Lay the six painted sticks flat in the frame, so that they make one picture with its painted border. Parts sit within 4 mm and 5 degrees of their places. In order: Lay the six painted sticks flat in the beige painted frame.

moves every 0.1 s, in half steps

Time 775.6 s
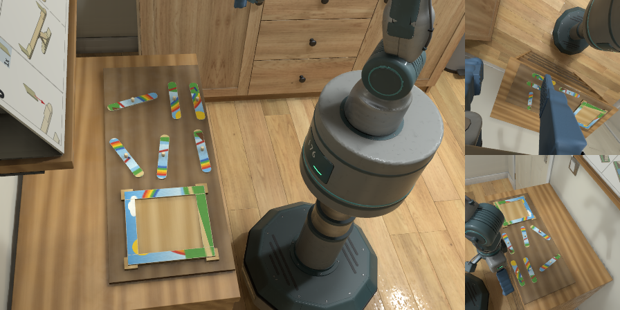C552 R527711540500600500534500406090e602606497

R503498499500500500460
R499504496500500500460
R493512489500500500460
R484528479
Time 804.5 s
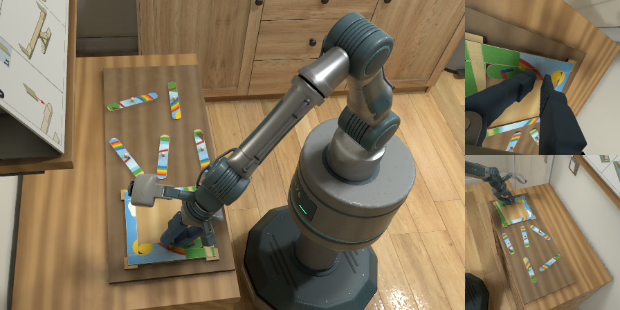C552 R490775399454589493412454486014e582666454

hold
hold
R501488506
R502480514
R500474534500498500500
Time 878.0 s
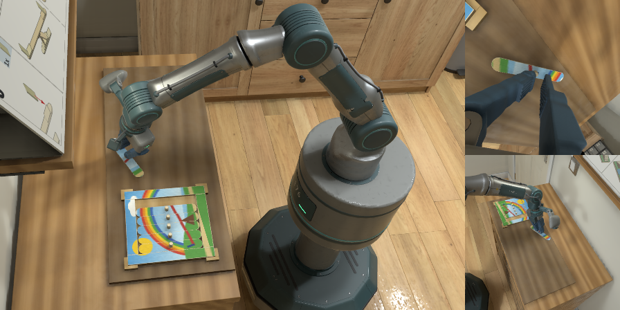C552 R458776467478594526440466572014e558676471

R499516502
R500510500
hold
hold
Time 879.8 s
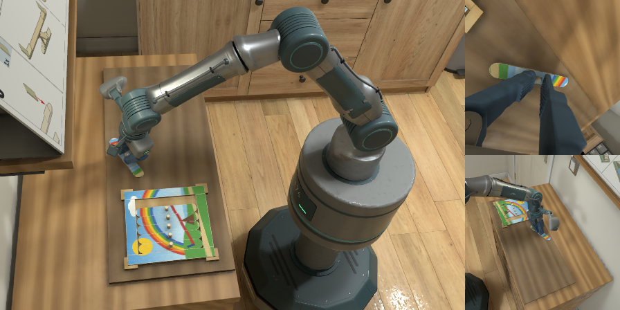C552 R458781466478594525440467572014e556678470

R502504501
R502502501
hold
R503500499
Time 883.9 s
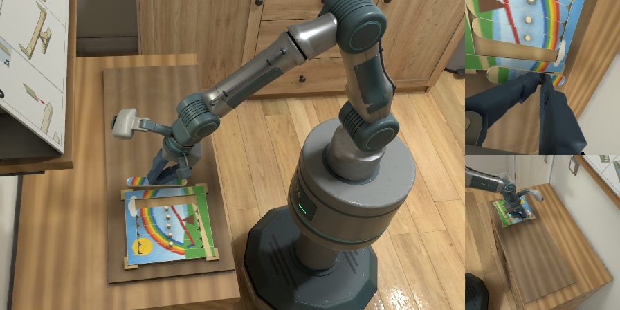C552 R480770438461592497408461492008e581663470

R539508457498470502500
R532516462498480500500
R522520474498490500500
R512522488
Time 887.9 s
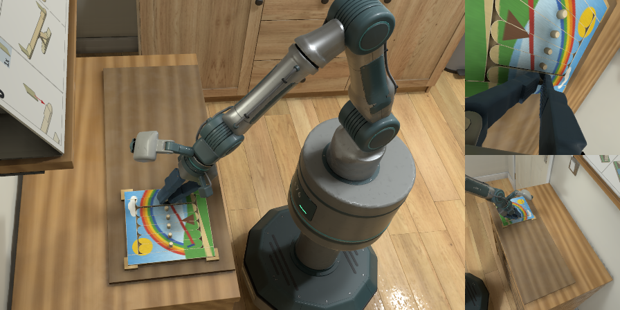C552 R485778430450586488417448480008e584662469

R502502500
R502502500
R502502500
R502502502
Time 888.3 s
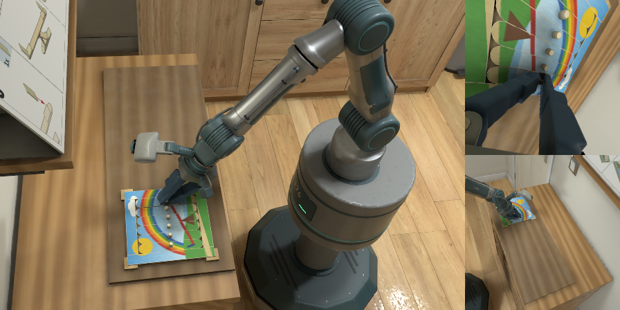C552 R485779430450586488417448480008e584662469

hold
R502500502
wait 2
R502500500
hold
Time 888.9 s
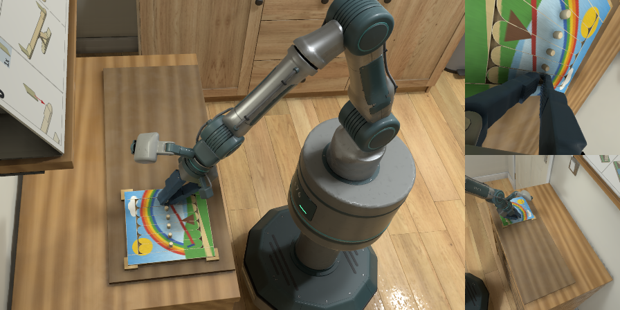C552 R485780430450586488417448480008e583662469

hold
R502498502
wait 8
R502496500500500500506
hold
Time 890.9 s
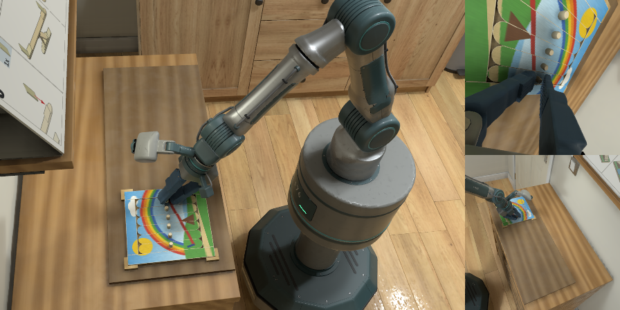C552 R486778430450586488417448480014e584662469

R500486500
R502478500
R502466500
R502454500
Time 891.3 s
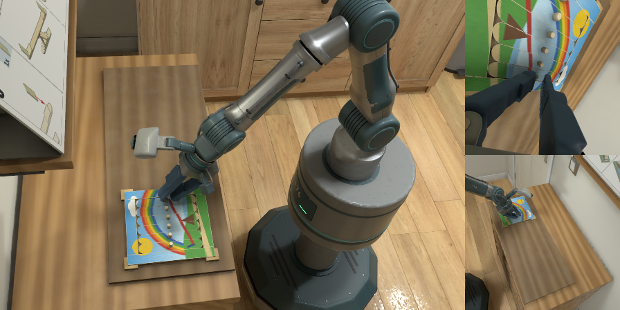C552 R486774430450586488417448480014e586661470

R500442500
R500434500
R500436502
R500448502
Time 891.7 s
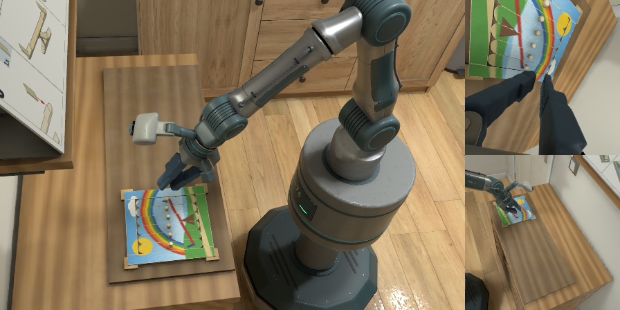C552 R486762430450586488417448480014e592658473

R500466502
R500482502
hold
hold
hold
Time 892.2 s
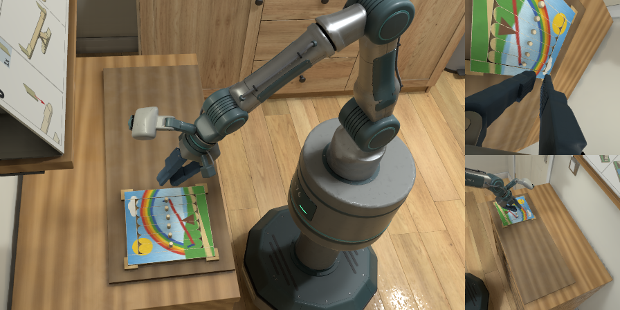C552 R485759430450586488417448480014e593658473

R502490502500500500540
R504478506500500500540
R507464516500500498540
R510456529502502494540
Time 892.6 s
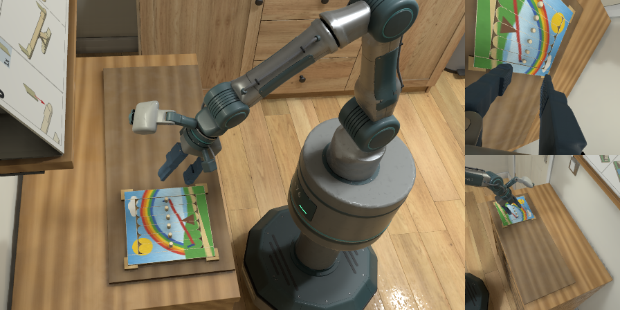C552 R486754432451586488416449480063e595657475

R513452553503502488537
R518452571503504482500
R522454585503504478500
R525460587505506476500
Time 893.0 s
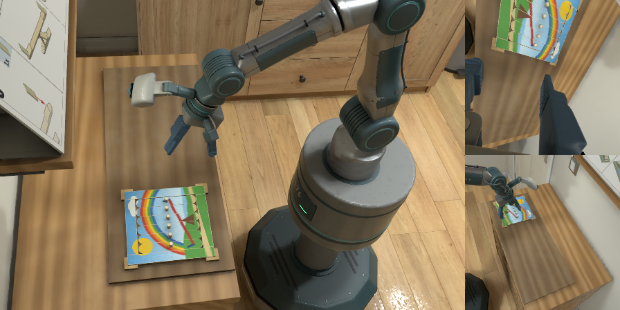C552 R490745446462592491410461481090e600656479

R526464589505506476500
R527466590506506476500
R526466590506504476500
R525466586504504478500
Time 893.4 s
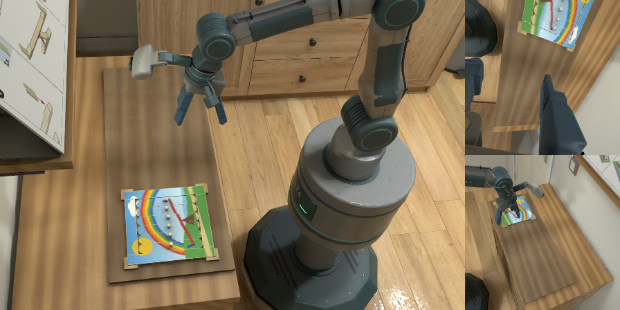C552 R494739464477597495404476483090e601655482

R522472575504504484500
R519476563504504490500
R514482545
R510486531
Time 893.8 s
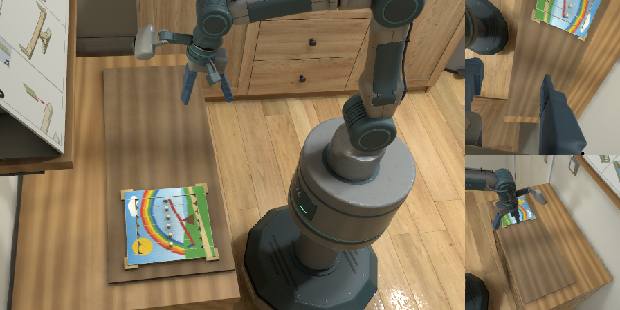C552 R497735475483598497403482485090e602655485

R507492518
R505494510
hold
R502498502500500500500
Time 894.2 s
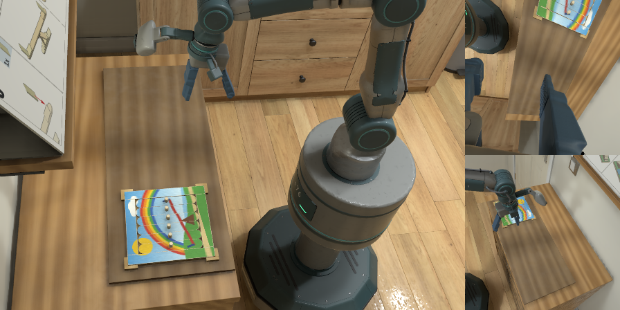C552 R498734477483598497403482485090e603655485

hold
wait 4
R502498498
hold
hold
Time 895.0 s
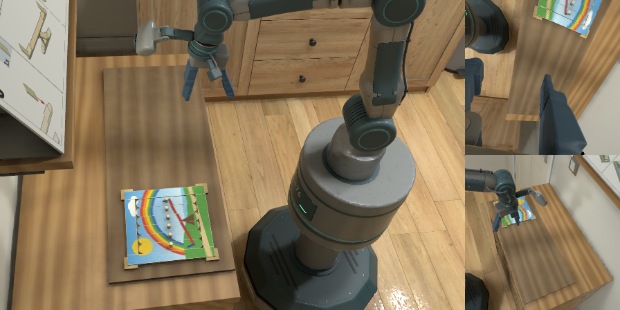C552 R498734477483598497403482484090e603655485

hold
hold
hold
hold
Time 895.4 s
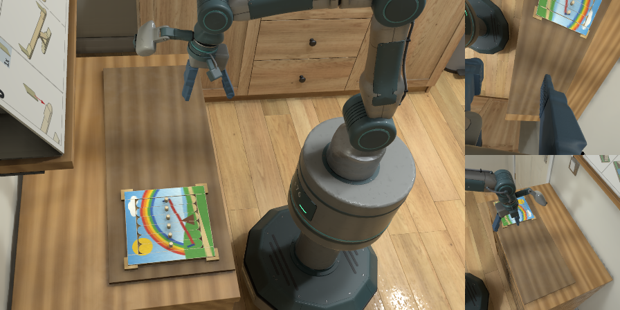C552 R498734477483598497403482484090e603655485

hold
hold
hold
hold
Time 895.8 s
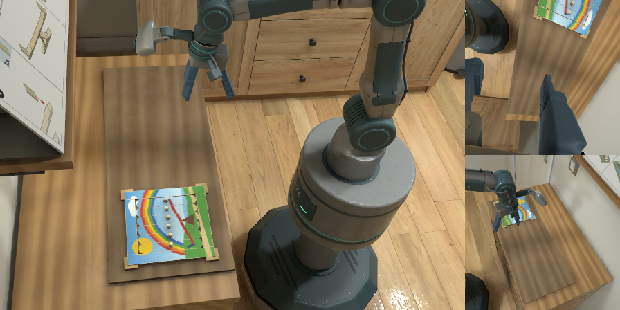C552 R498734477483598497403482484090e603655485

done
